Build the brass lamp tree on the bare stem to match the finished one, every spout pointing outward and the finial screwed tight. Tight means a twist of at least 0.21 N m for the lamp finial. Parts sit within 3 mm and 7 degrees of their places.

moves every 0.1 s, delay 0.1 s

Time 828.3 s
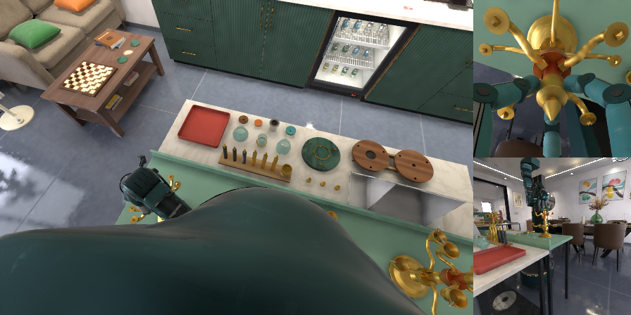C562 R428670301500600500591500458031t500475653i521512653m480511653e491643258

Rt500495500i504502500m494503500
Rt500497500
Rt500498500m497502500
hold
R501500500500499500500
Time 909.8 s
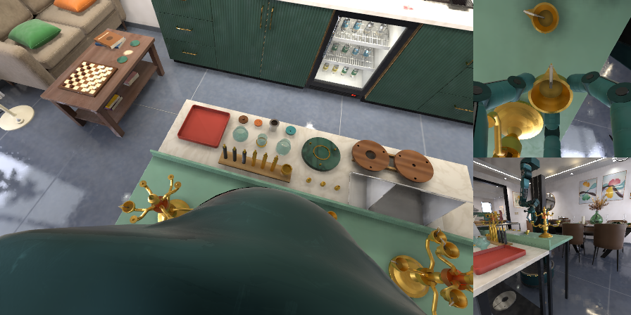C562 R478698278501600502450502413040t500470652i523513652m475514652e530640238

R480474532501509502500i487491494m516490493
R475478531501504502500i487491494m515490493
R472483530501499502500i487491494m515490493
R471493526500493500500i487491494m515490493
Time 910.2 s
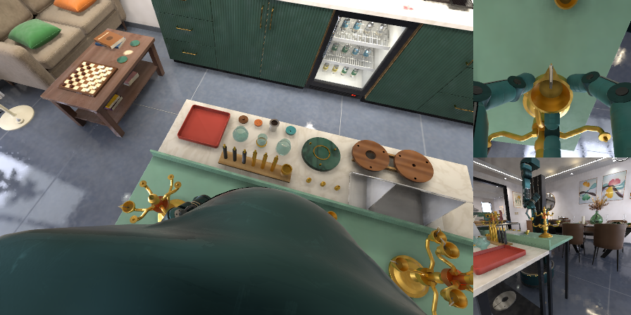C562 R470688291499600503439502421040t500470652i523513652m475514652e515644241

R472503520500490499500i487490494m515490493
R479510513499490498500i487490494m515490493
R488512507499492498500i487490494m515490493
R496513503i487490494m515490493
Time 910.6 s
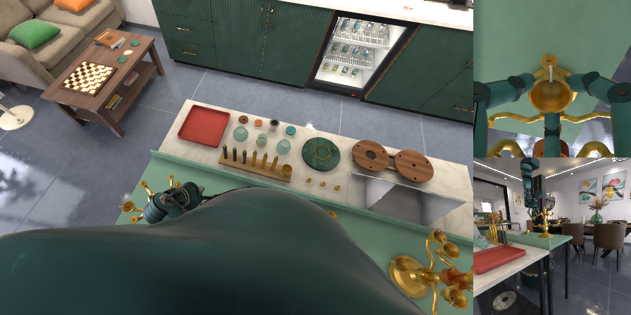C562 R459688300500600502449501414040t500470652i523513652m475514652e504645248

R500512501500498500500i487490494m515490493
Ri487490494m515490493
R501502500i487490494m515490493
Ri487490494m515490493
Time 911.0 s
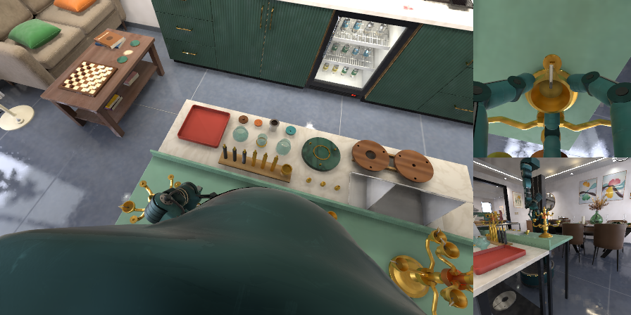C562 R458693301501600501453501412040t500470652i523513652m475514652e503645248

Ri487490494m515490493
Ri487490494m515490493
Ri487490494m515490493
Ri487490494m515490493
Ri487490494m515490493
Ri487490494m515490493
R502499500i487490494m515490493
R504499500500500501500i488490494m515490493
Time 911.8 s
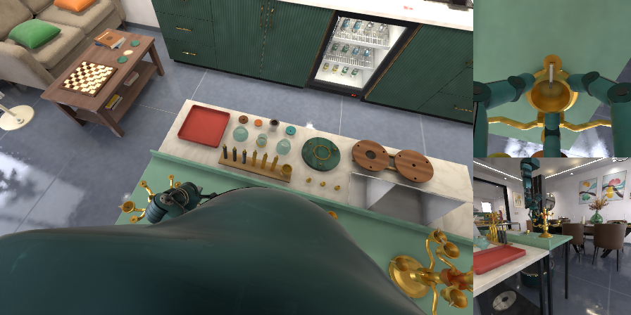C562 R458693301500600501452501412040t500470652i523513652m475514652e503645248

R506500499i488490494m515490493
R508501498501500502500i488490494m515490493
R508502499i488490494m515490493
R507502499i488490494m515490493
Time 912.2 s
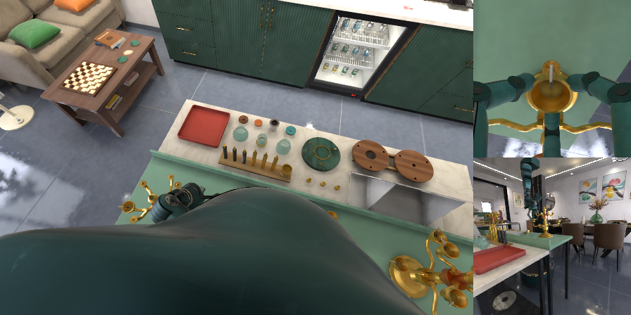C562 R461693300498600502452501412040t500470652i523513652m475514652e506645246

R506503500500499501500i488490494m515490493
R504502500i488490494m515489493
R502501500i488490494m515489493
Ri488490494m515489493
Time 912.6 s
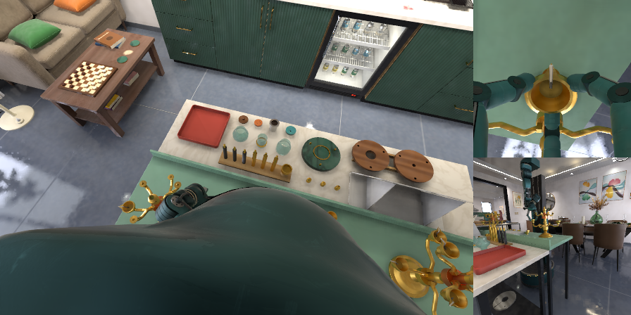C562 R463694300497600502453501412040t500470652i523513652m475514652e508645244

Ri488490494m515489493
Ri488490494m515489493
Ri488490494m515489493
Ri488490494m515489493
Rt500514495i488490494m515489493
R500501500i488489494m515489493
R501503500i488489494m515489493
R501504500i488489494m515489493
R501503500i488489494m515489493
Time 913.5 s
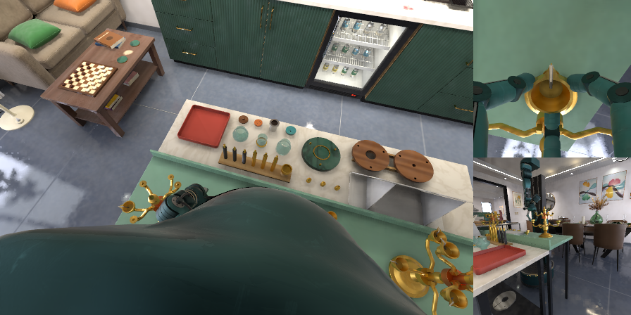C562 R463695300497600502453501412040t500471652i523513652m475514652e508645244

R500502500i488489494m515489493
Ri488489494m515489493
Ri488489494m515489493
Ri488489495m515489493
Ri488489495m515489493
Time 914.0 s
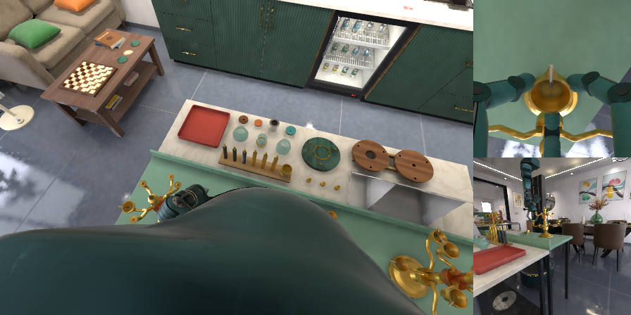C562 R463696300497600502453501412040t500471652i523513652m475514652e509645244

Ri488489494m515489493
Ri488489494m515489493
Ri488489494m515489493
R500500500i488489494m515489493
R501502500i488489494m515489493
R500503500i488489494m515489493
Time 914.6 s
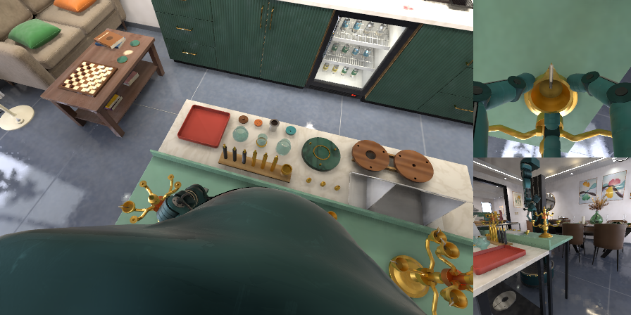C562 R463696300497600502453501412040t500471652i523513652m475514652e509645244

R500503500i488489494m515489493
Ri488489494m515489493
Ri488489494m515489493
Ri488489494m515489493
Ri489489494m515489493
Ri489489494m515489493
Ri489489494m515489493
Ri489489494m515489493
R500500500i489489494m515489493
R500501500i489489494m515489493
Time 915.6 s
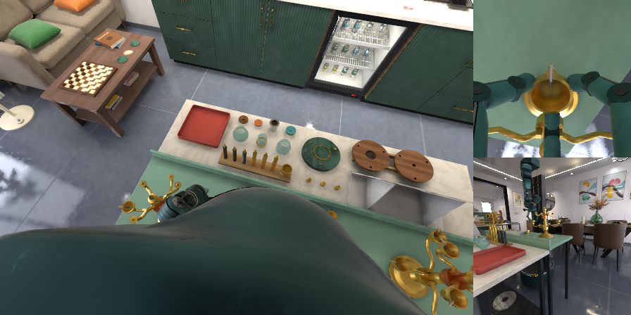C562 R463697301497600502453501412040t500471652i523513652m475514652e509645244

Ri489489494m515489493
R500501500i489489494m515489493
Ri489489494m515489493
Ri489489494m515489493
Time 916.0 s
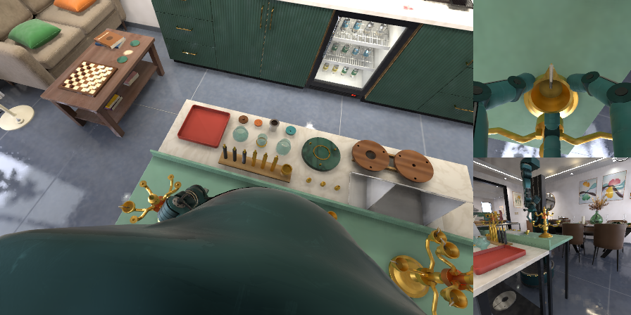C562 R463698301497600502453501412040t500471652i523513652m475514652e509645244

Ri489489494m515489493
Ri489489494m515489493
Ri489489494m515489493
Ri489488494m514489493
Ri489488494m514489493
R500499500i489488494m514489493
R500498500i489488494m514489493
Ri489488494m514489493
R501498500i489488494m514489493
Ri489488494m514489493
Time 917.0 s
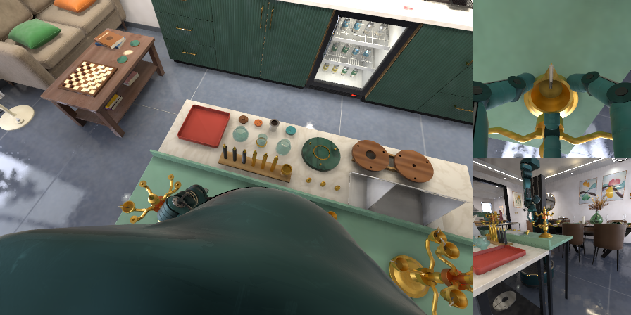C562 R463698301497600502453501412040t500471652i523513652m475514652e509645244

Ri489488494m514489493
Ri489488494m514489493
Ri489488494m514489493
R500499500i489488494m514489493
Ri489488494m514489493
Rt500514494i489488494m514489493
R500501500i489488494m514489493
R500502500i489488494m514489493
R500503500t500514495i489488494m514489494
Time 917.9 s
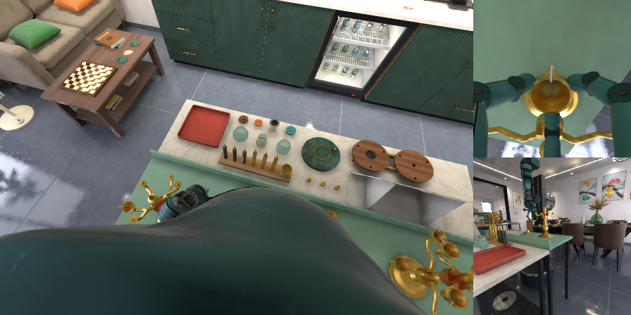C562 R463697301497600502453501412040t500471652i523513652m475514652e509645244

R500502500i489488494m514489494
R500502500i489488494m514489494
Ri489488495m514489494
Ri489488495m514489494
Ri490488495m514489494
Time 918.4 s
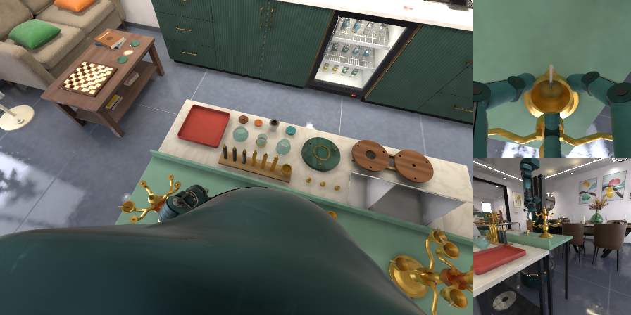C562 R463698301497600502453501412040t500471652i523513652m475514652e508645244

Ri489488495m514489494
Ri489488495m514489494
Ri489488495m514489494
Ri489488495m514489494
R501502499i489488494m514489494
R501503499i489488494m514489494
Ri489488495m514489494
Ri490488495m514489494
Ri490488495m514489494
R500503500i490488495m514489494
Ri490488495m514489494
Ri490488495m514489494
Ri490488495m514489494
Ri490488495m514489494
R501502499i490488495m514489494
R501501499i490488495m513489494
R500500500i490488495m514489494
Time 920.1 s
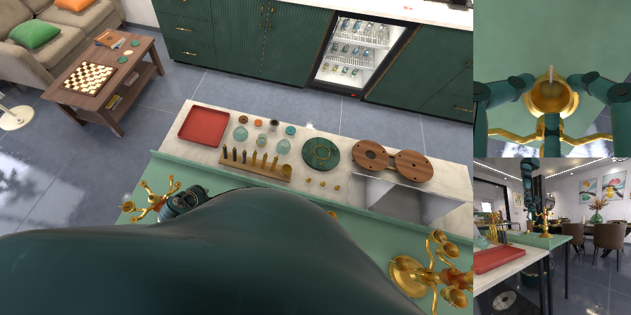C562 R463698301497600502453501412040t500471652i523513652m475514652e508645244

R500499500i490488495m514489494
Ri490488495m513489494
Ri490488495m513489494
Ri490488495m513489494
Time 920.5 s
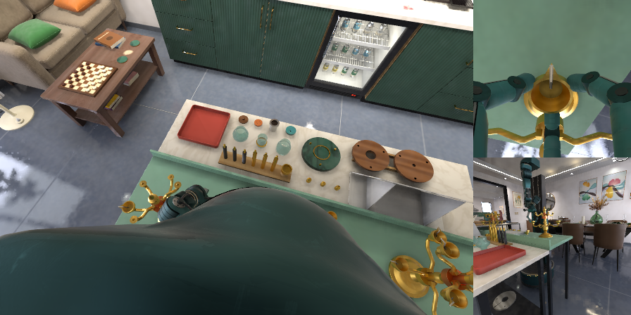C562 R463698301497600502453501412040t500471652i523513652m475514652e509645244

Ri490488495m513489494
Ri490488495m513489494
Ri490488495m513489494
Rt500511496i492491496m510492496
R500501500t500504499i497497499m504497499
Rt500499500i501500500m499500500
R500501499t500499500i501501500
Rt500499500i502501500m499501500
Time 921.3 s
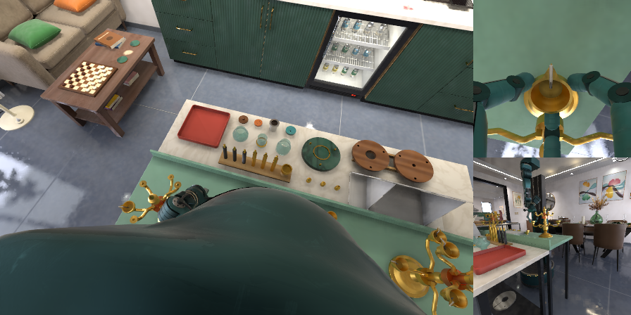C562 R463698301497600502453501412043t500469652i525514652m474515652e509645244

Rt500498500i502501500m498501500
R500501500t500496500i503502500m496502500
hold
Ri504503500
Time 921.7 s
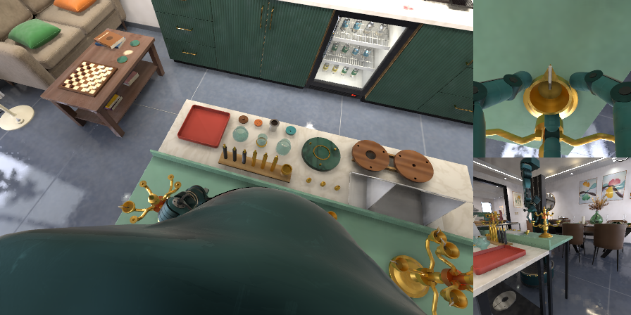C562 R463699300497600502453501412049t500465652i527516652m471517652e509645244

hold
hold
R500495500
R501489500m499500500
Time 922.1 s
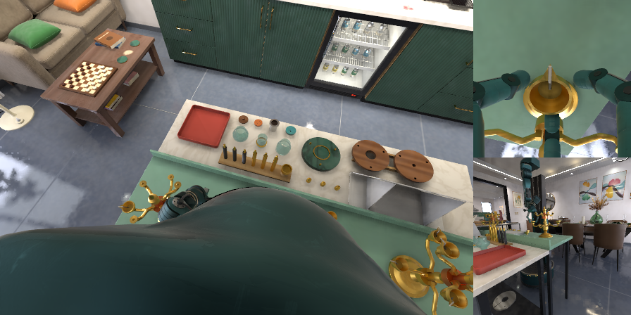C562 R463698300497600502453501412054t500464652i530518652m470517652e509645244

R500485501
R500484500
R502482499501501501500
R506482497503502502500
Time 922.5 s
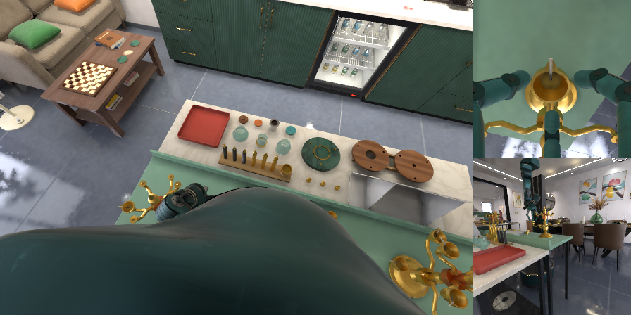C562 R463692300497600502453501412054t500464652i531518652m469518652e508645244

R514482493504503503500
R522484488503504502500
R530490483501506501500
R534498478499507500500
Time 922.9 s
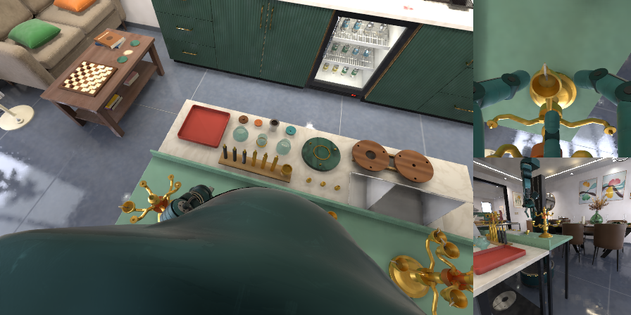C562 R469685297494600507449503414054t500464652i531518652m469518652e514644240

R536509475497510498500
R535520475495512497500
R532530479495514497500
R528536484496515497500
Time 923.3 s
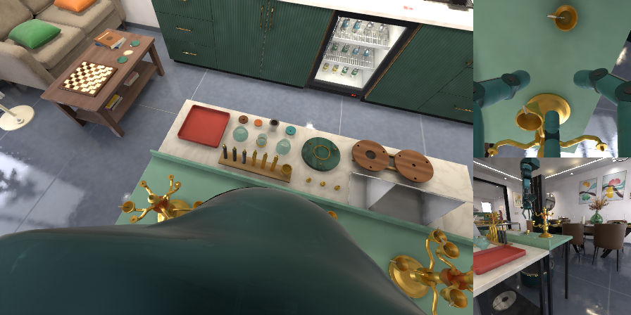C562 R484690287497600503437500423054t500464652i531518652m469518652e524640231

R524539488497516497500
R521540490497517497500
R517538492498517498500
R512534495500516499500
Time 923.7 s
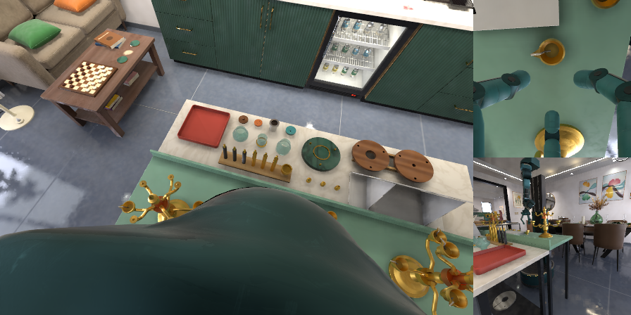C562 R494706282501600499420500440054t500464652i531518652m469518652e526639226

R508527497501514500500
R506521499501512500500
R504515500501510500500
R502512500501507501500
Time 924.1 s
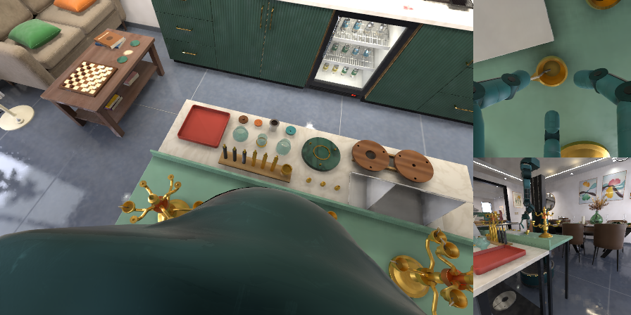C562 R497717281501600499410500456054t500464652i531518652m469518652e523640226

R500511500501504501500
R500511500
R500507500
hold
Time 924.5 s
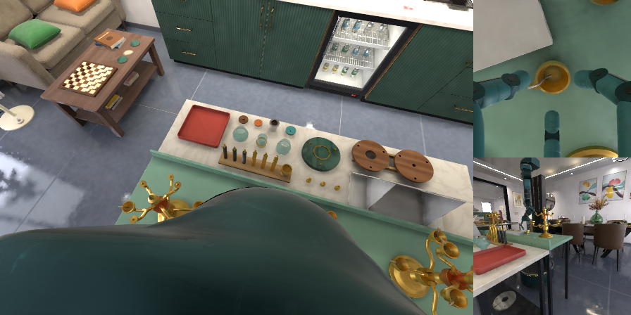C562 R497722281500600500408500461054t500464652i531518652m469518652e521640227

R500500500
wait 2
R500503500
R499506500
R499508499
R499509498
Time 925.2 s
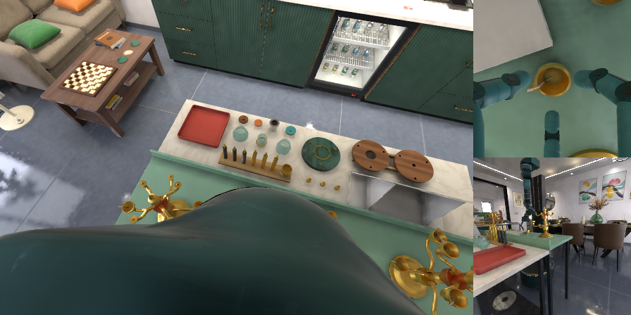C562 R497723281500600501408500461054t500464652i531518652m469518652e521640227

R499511499500499500500
R499512500
R499511500
R499510500
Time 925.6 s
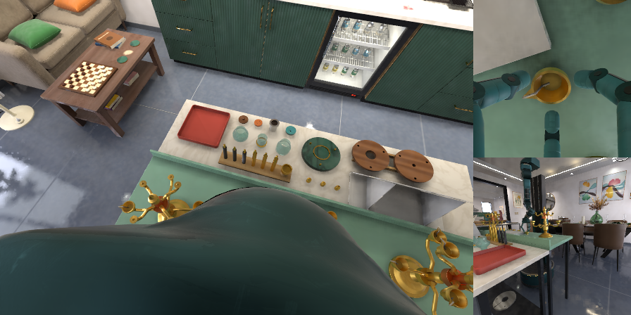C562 R497728280500600500408500460054t500464652i531518652m469518652e520641229

R500508500
R500506500
hold
hold
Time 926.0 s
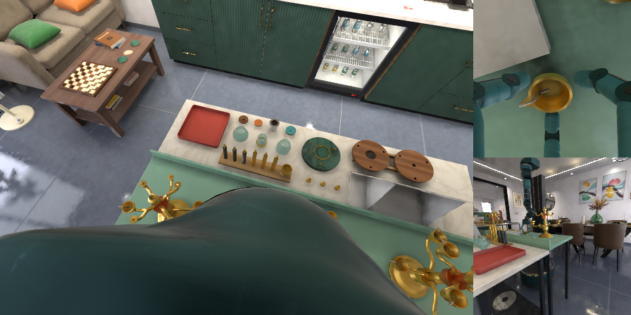C562 R497731280500600500408500460054t500464652i531518652m469518652e519641230

hold
hold
R501500501
hold
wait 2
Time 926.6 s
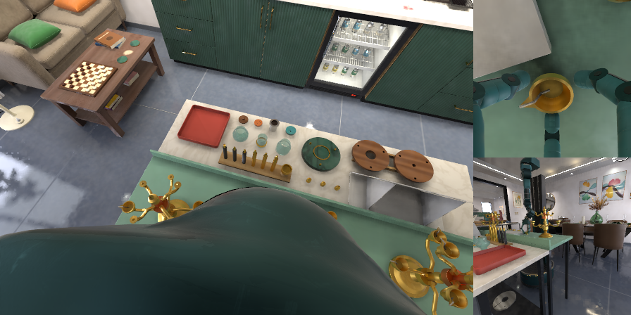C562 R497731281500600500408500460054t500464652i531518652m469518652e519641230

Rt500504500i496497500m504498500
hold
Rt500504500i496497500m504498500
Rt500504500i496497500m504498500
Rt500504500i496497500m504498500
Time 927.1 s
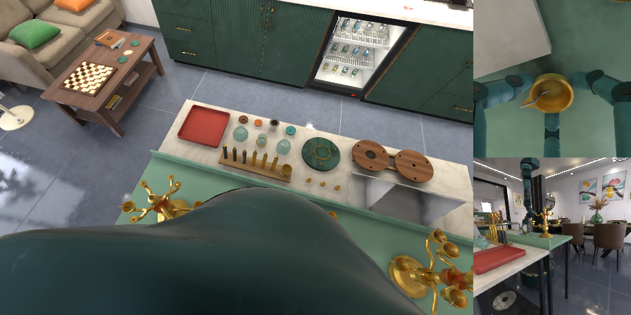C562 R497731281500600501408500460046t500468652i527515652m473516652e519641230

Rt500499500i499500500m504498500
Rt500502499i496498498m503498499
Rt500508497i490494496m509495496
Rt500514495i484491493m515491493
Ri483490493m516491493
Rt500513496
R500499500
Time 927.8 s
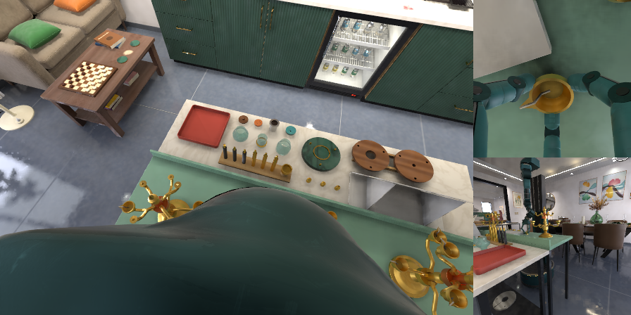C562 R497731281500600500408500460040t500471652i524514652m475514652e519641230

R500497500
R500494500
R500492500
R499491500
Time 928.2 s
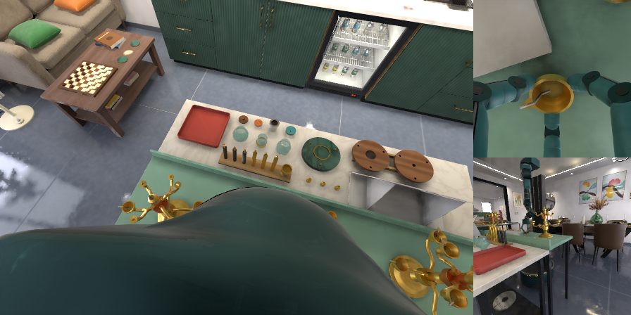C562 R497729281500600500408500460040t500471652i524514652m475514652e520641229

R500490500
R500490500
R501491500
R501494500
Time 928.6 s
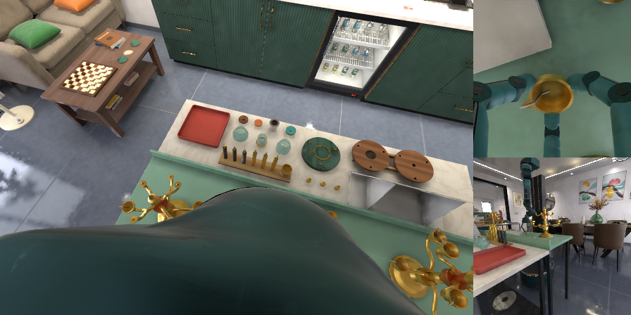C562 R497726281500600501408500460040t500471652i524514652m475514652e520641229

hold
hold
hold
R499493500
R499487501499500500500
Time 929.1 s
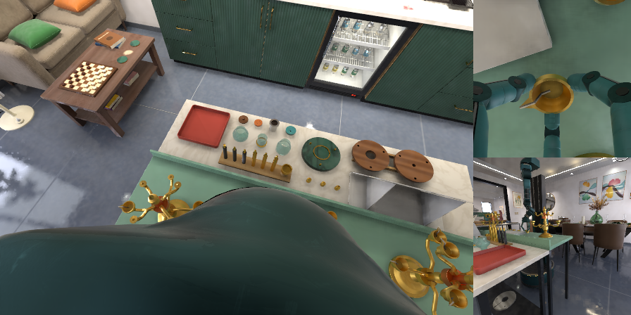C562 R497725281500600500408500460040t500471652i524514652m475514652e521641228

R499483506498502499500
R499482512497504498500
R496479522498504498500
R494477530499503498500
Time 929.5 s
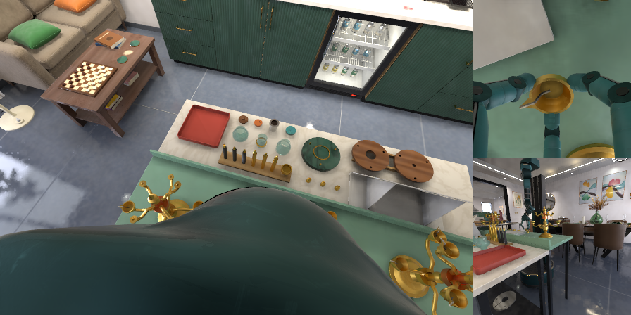C562 R497719283501600498407500462040t500471652i524514652m475514652e519641229

R490477537500502499500
R488478538501502499500
R486479538501500500500
R485479538502499500500
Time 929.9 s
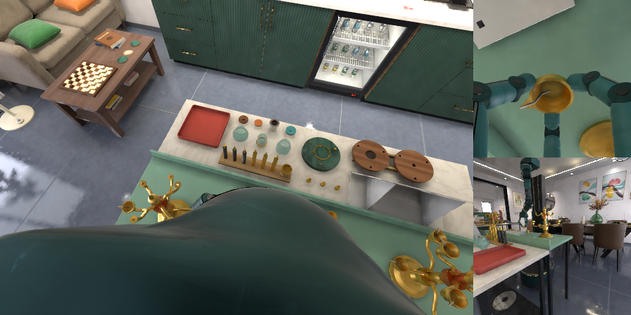C562 R493710297503600497406502466040t500471652i524514652m475514652e510644237

R483479538502498500500
R481479537502497500500
R479479536502496501500
R479479535502496501500
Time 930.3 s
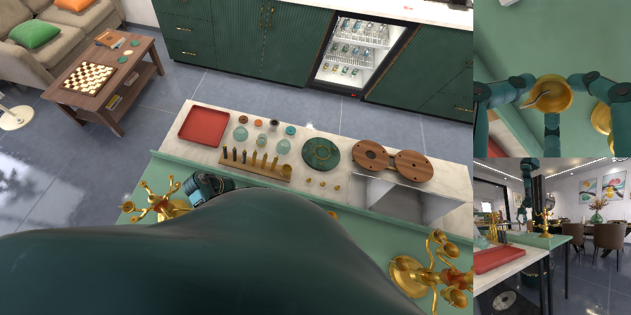C562 R486701312502600500407502463040t500471652i524514652m475514652e502645249

R477479534501495501500
R474479533501495501500
R470481531501494501500
R468482529501493501500
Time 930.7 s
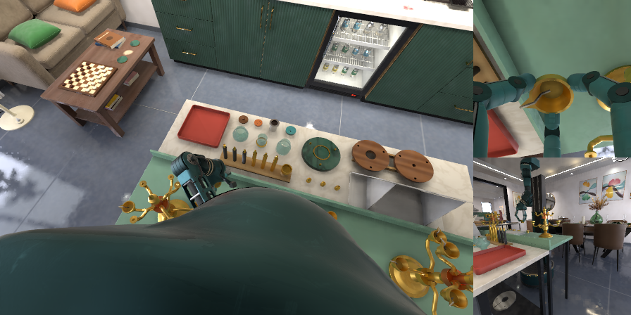C562 R477693326501600501410501457040t500471652i524514652m475514652e494643262

R466484527500493501500
R464484525500493501500
R462486521501493501500
R460487517501493501500
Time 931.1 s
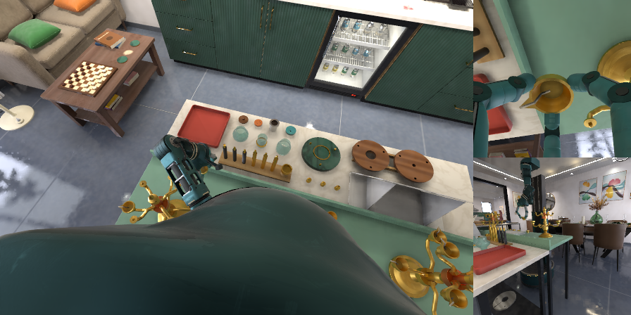C562 R463686338500600502414501449040t500471652i524514652m475514652e485639274

R458490511500493501500
R455493507500493501500
R454497499500494501500
R455500492499494501500m516490492
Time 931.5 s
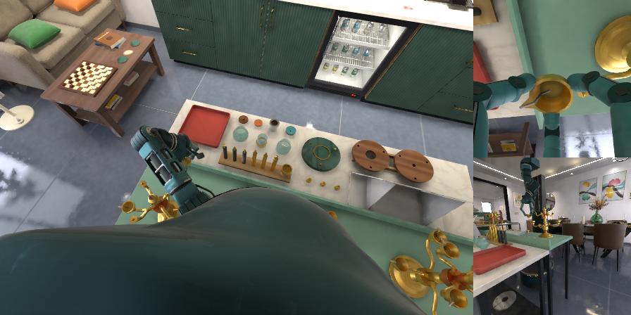C562 R445682343499600502420500440040t500471652i524514652m475514652e474633282

R460506487499496500500
R467511485500497499500
R476516486
R485517490500500499500
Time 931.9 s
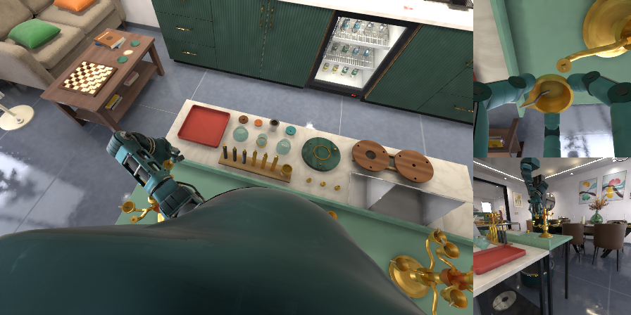C562 R429685339500600501424500435040t500471652i524514652m475514652e465628283

R493516495500501500500
R498513499i485491493m516490493
R501507500
hold
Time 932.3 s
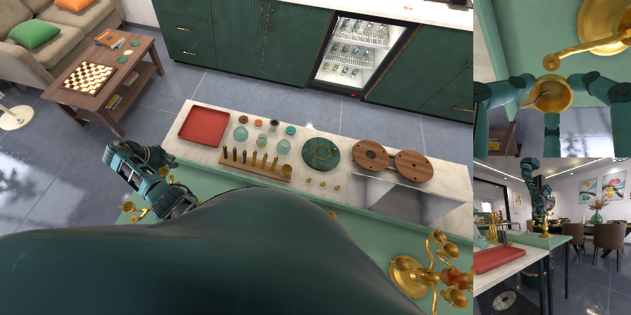C562 R425692336500600501424501435040t500471652i524514652m475514652e462626282

hold
hold
hold
R502500499
R504501499
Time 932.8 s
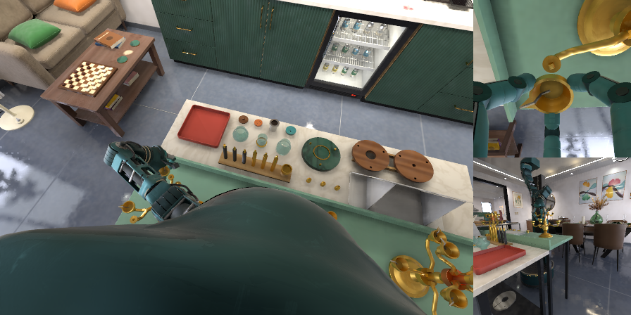C562 R425692336500600501424501435040t500471652i524514652m475514652e462626283

R506502499499501499500
R507502498m515490493
R506503498499500500500m515490493
R506504498m515490493
